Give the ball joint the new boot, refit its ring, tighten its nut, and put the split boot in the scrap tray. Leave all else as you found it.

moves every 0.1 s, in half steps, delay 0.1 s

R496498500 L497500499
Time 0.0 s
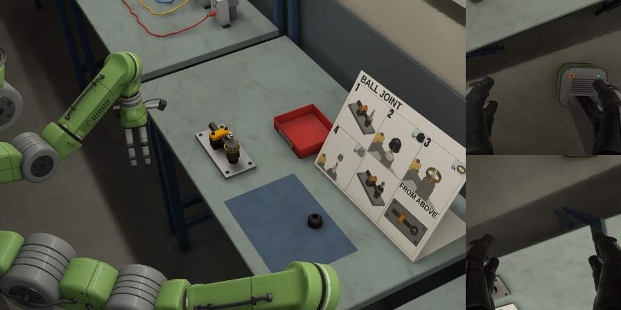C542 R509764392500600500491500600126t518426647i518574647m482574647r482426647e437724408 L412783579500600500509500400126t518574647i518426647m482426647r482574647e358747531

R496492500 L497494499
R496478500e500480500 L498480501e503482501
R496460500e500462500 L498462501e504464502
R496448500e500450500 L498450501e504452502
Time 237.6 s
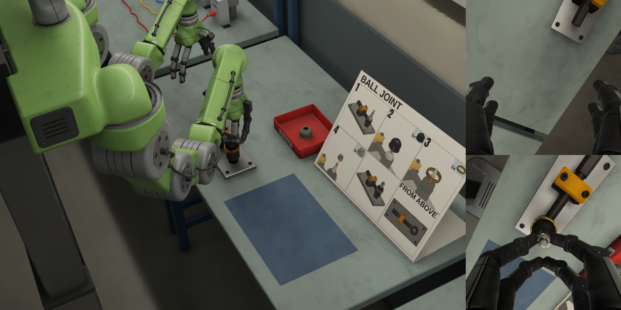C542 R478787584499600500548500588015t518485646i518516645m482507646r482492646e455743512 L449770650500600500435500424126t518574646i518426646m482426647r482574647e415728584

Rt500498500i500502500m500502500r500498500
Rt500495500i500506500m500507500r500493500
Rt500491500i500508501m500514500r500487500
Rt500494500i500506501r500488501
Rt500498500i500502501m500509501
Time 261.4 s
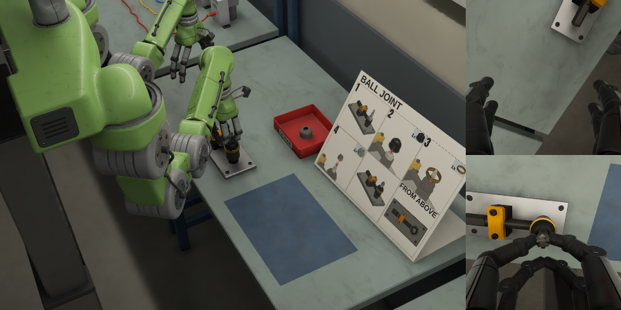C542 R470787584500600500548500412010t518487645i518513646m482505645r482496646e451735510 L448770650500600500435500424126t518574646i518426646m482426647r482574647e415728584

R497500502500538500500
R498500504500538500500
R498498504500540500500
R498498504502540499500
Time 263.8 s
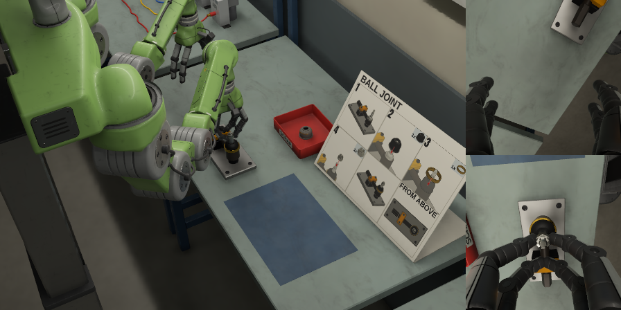C542 R472787591500600500405500468010t518487645i518513645m482505645r482496646e453736517 L449770650500600500435500424126t518574646i518426646m482426647r482574647e415728584

R506500498500540500500
R505500497502540499500
R505500497502540499500
R505500497500540500500
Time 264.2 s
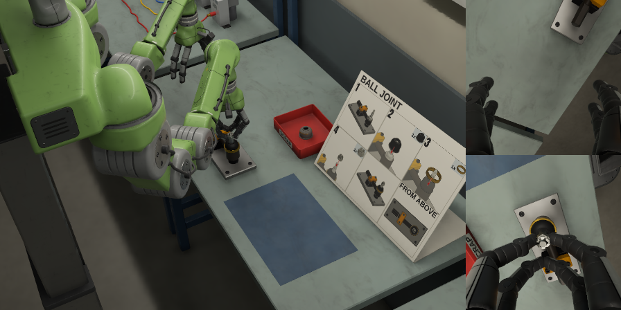C542 R474787591500600500400500497010t518487645i518513645m482505645r482496646e454737517 L448770650500600500435500424126t518574646i518426646m482426647r482574647e415728584

R505500497500538500500
R505500497500538500500
R507500496500540500500
R507500496500540500500
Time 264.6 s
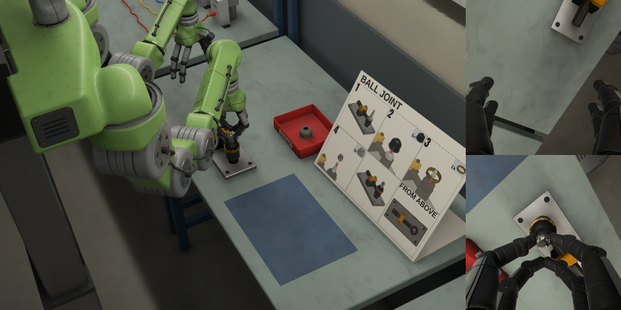C542 R475787591500600499402500521010t518487645i518513645m482505645r482496646e454737517 L449770650500600500435500424126t518574646i518426646m482426647r482574647e415728584

R505500497502540499500
R505500497502540499500
R506500494500538500500
R506500494500538500500
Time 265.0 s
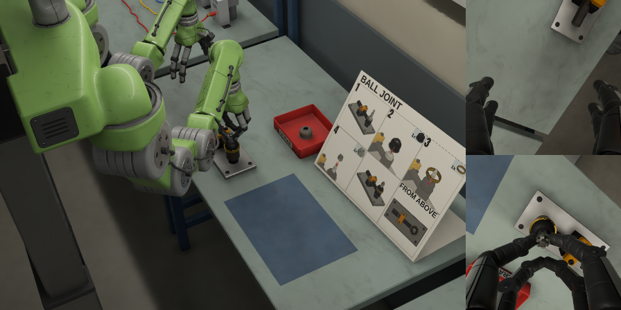C542 R476788590500600500413500549010t518487645i518513645m482505645r482496646e455737517 L448770650500600500435500424126t518574646i518426646m482426647r482574647e415728584

R504500495500540500500
R503500493502540499500
R505498492502540499500
R503500493500540500500
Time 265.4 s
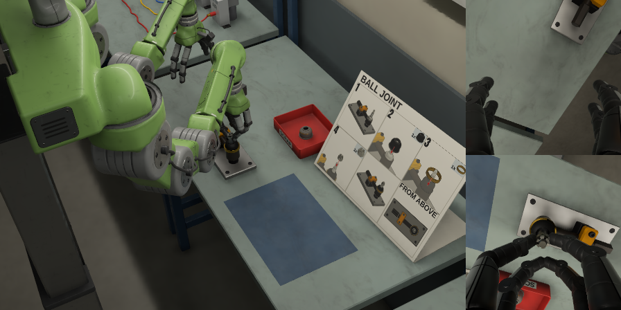C542 R477788590499600500430500572010t518487645i518513645m482505645r482496646e455738517 L449770650500600500435500424126t518574646i518426646m482426647r482574647e415728584

R503500493500538500500
R502500492500538500500
R502500492500540500500
R502500492500540500500
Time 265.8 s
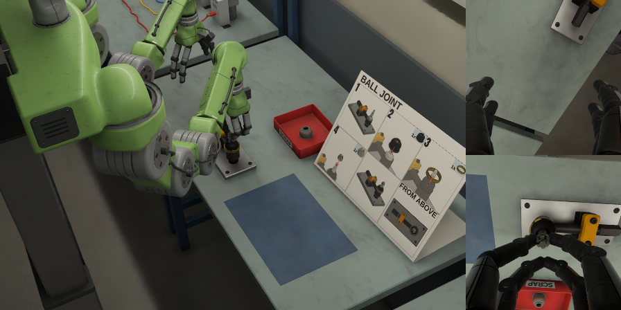C542 R478788588499600500457500590010t518487645i518513645m482505645r482496646e456739516 L449770650500600500435500424126t518574646i518426646m482426647r482574647e415728584

R502500492502540499500
R502500492500540500500
R501500490500540500500
R500500493499538498500
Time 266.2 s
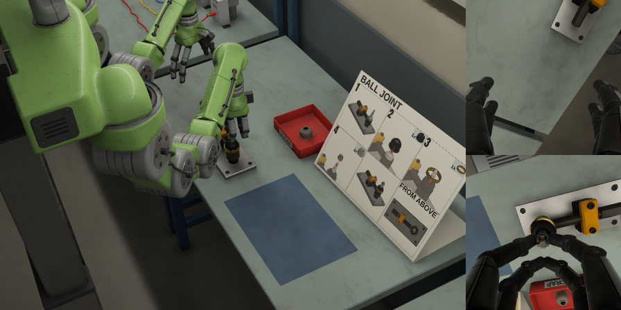C542 R478788587499600500481500598010t518487645i518513645m482505645r482496646e456740515 L448770650500600500435500424126t518574646i518426646m482426647r482574647e415728584

R499500491499538498500
R499500491500540500500
R499500491500540500500
R499500491500540500500
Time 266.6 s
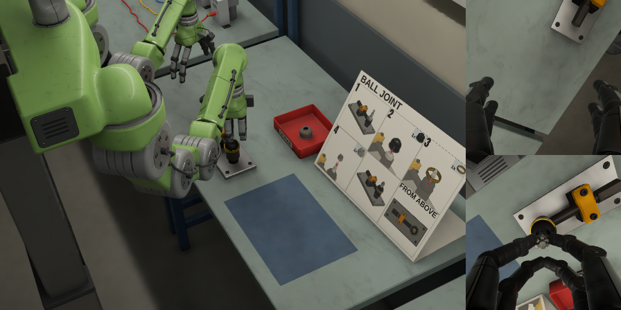C542 R478788586500600500510500600010t518487645i518513645m482505645r482496646e456741514 L448770650500600500435500424126t518574646i518426646m482426647r482574647e415728584

R497500492502540499500
R497500492502540499500
R496500493500536500500
R497500495500522500500
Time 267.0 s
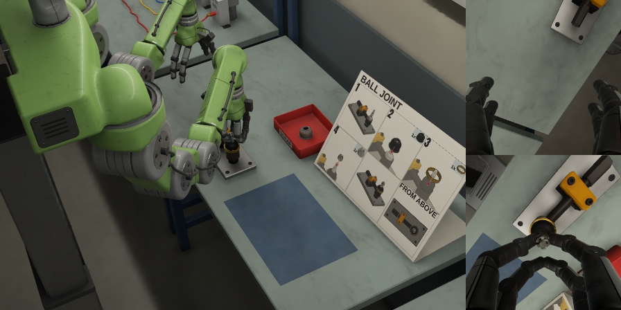C542 R478788585500600501538500592010t518486645i518513645m482505645r482496646e455743513 L448770650500600500435500424126t518574646i518426646m482426647r482574647e415728584

R498500497500508500500
hold
R499500498
Rt501517492i499473486m500473484r500528483
Rt500506498i500490497m500490496r500510496
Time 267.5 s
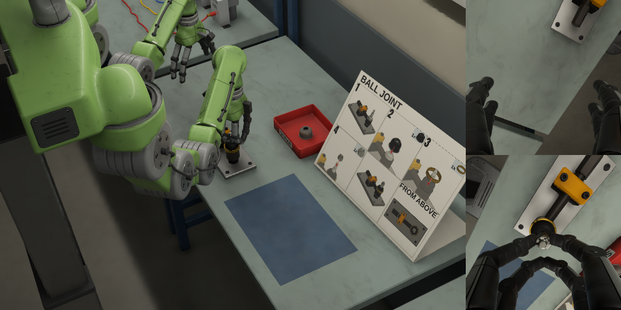C542 R478788584499600500548500588010t518486645i518513645m482505645r482496646e455743512 L449770650500600500435500424126t518574646i518426646m482426647r482574647e415728584

Rt500499500i500501500m500501500r500499500
Rt500499500
Rt500499499i500502499m500501499r500499499
Rt500499499i500502499m500501499r500499499
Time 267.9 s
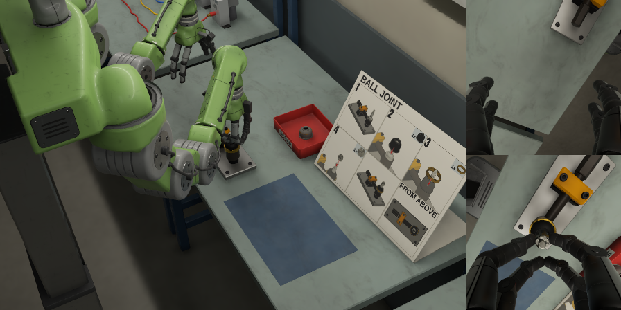C542 R478788584499600500547500588014t518484645i518515646m482508646r482494647e455743512 L449770650500600500435500424126t518574646i518426646m482426647r482574647e415728584

Rt500495500i500506500m500507500r500494500
Rt500490501i500508501m500513501r500486500
Rt500492501i500505501m500513501r500486500
Rt500497501i500503501r500489500
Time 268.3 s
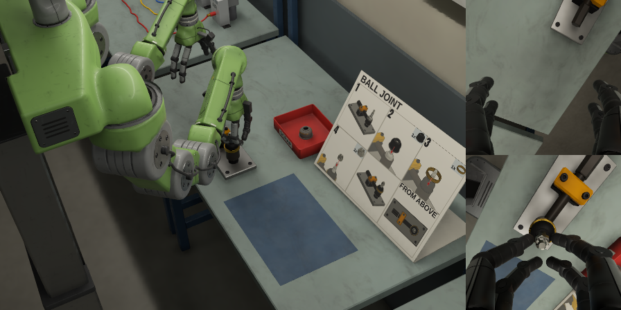C542 R478788584500600500547500588025t518479645i518519646m482514646r482488646e455743512 L449770650500600500435500424126t518574646i518426646m482426647r482574647e415728584

Rt500501501
R499498498500488500500t500503501
R500498500500474500500
R502498503500458500500
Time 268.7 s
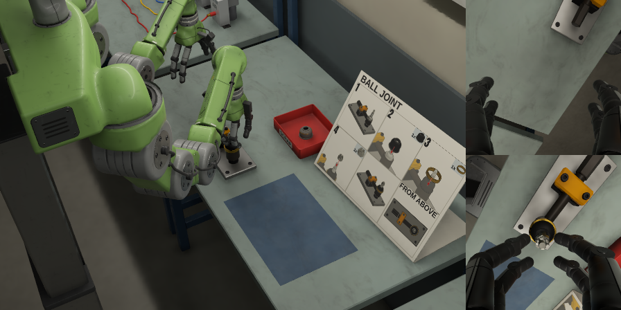C542 R478788584500600500542500591029t518477647i518522646m482522647r482478646e455743513 L449770650500600500435500424126t518574646i518426646m482426647r482574647e415728584

R503498505500446500500
R503498508500430500500
R499498510502418499500
R498498511502412499500
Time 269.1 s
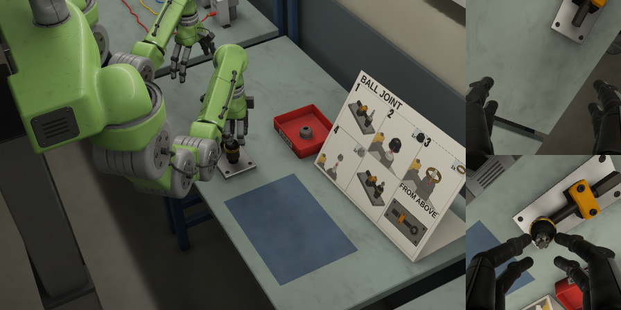C542 R479788586499600500507500600029t518478647i518522646m482522647r482477646e456741514 L449770650500600500435500424126t518574646i518426646m482426647r482574647e415728584

R494498509500410500500
R491498508500410500500
R490498506500410500500
R489498505500410500500
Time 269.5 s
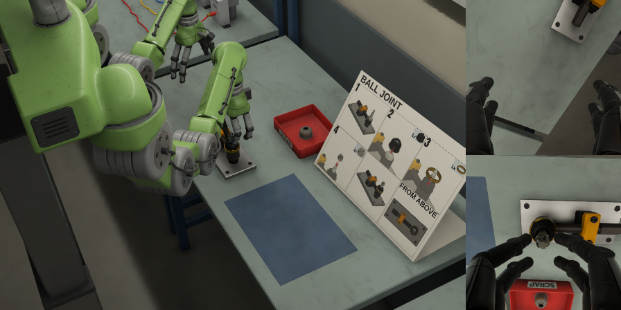C542 R478788589500600500446500584029t518478647i518522646m482522647r482477646e455739516 L449770650500600500435500424126t518574646i518426646m482426647r482574647e415728584

R488496503500410500500
R487496501502410499500
R486498500502410499500
R486500500500412500500
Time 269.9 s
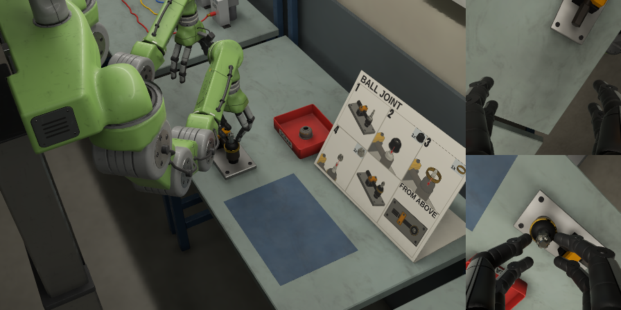C542 R475788591500600500403500525029t518478647i518522646m482522647r482477646e454737517 L449770650500600500435500424126t518574646i518426646m482426647r482574647e415728584

R484498498500412500500
R485498495500410500500
R486498493500410500500
R486498490500410500500
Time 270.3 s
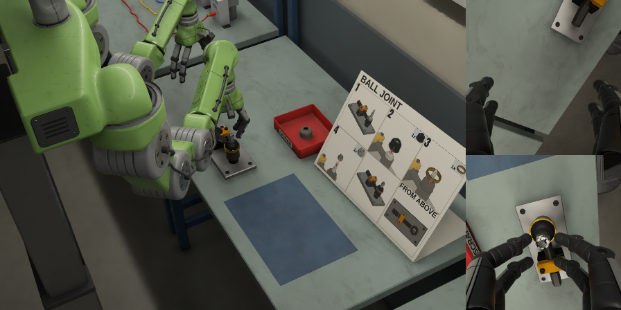C542 R472788591500600500405500469029t518478647i518522646m482522647r482477646e453737516 L449770650500600500435500424126t518574646i518426646m482426647r482574647e415728584

R489500486500410500500
R490498485500410500500
R492498484500410500500
R494498483500410500500
